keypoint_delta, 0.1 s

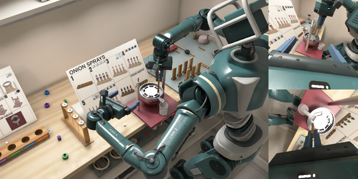R 96 873 1047, -2 100 2, -100 -2 7, 7. L -59 854 893, 57 21 79, 81 0 -58, 109. Base. Camera 1057, -2 67 74, 100 3 0

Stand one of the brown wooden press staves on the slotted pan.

R500502499495500500504500499 L500500500
